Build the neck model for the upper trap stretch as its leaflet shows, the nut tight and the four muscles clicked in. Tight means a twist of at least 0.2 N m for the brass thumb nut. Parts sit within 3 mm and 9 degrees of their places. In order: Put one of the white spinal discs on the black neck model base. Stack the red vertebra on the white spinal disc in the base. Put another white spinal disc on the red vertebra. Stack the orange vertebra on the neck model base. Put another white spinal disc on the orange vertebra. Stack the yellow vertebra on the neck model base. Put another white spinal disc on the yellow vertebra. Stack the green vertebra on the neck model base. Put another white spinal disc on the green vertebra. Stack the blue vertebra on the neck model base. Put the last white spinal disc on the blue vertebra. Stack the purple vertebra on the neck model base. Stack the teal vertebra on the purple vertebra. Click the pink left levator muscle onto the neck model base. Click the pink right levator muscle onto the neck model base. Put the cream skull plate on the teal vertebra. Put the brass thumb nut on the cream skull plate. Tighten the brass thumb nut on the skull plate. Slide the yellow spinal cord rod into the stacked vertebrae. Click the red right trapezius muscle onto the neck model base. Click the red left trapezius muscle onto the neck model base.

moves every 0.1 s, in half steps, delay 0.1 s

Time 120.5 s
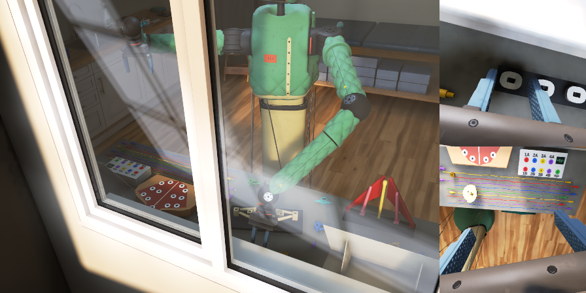C532 R395682712500600500402500521110e384682826 L522822556475586455412500548043e629700624

L499514497
L502506501
hold
hold
L504496502500500500460
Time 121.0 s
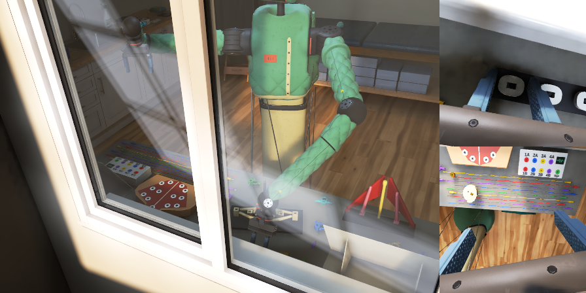C532 R395682713500600500402500521110e384682826 L521828555475586455412500548043e627704625

L504496502500500500460
L504496502500500500460
L503498503500500500490
L503496503500500500490
L503486503500500500490
L504476502
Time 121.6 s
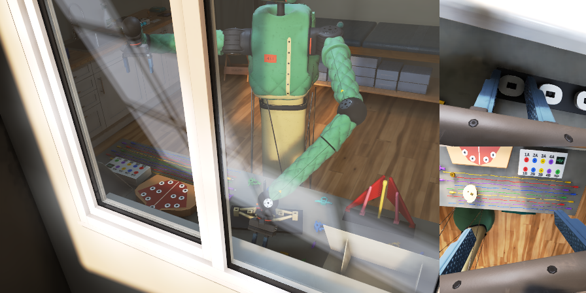C532 R395682713500600500402500521110e384682826 L521827555475586455412500548034e627704625

L502464501
L503458503
L503454503e495476496
L501460503e488476497
L502476501e483490499
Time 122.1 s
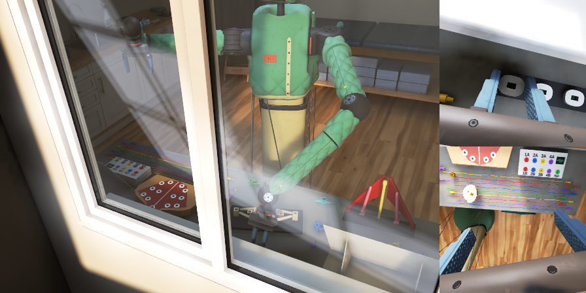C532 R395682713500600500402500521110e384682826 L521819555475586455412500548034e630698624

Le484502501
L503498503
hold
hold
hold
L503474512
